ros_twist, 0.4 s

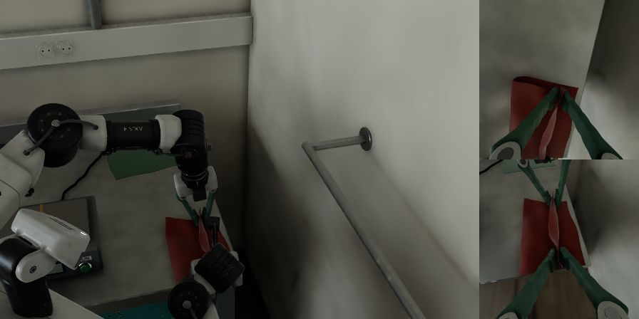R 622 15 905, 55 42 -72, 68 -73 9, 2. L 750 128 902, 13 1 -99, 70 -70 9, 2. Camera -129 -471 1878, 70 39 -59, 49 -87 2

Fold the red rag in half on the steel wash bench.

right_twist: {linear: {x: 0.017, y: -0.027, z: -0.002}, angular: {x: 0.00, y: 0.00, z: 0.00}}
right_gripper: {position: 0.015}
left_twist: {linear: {x: 0.003, y: -0.010, z: -0.002}, angular: {x: 0.00, y: 0.00, z: 0.00}}
left_gripper: {position: 0.015}
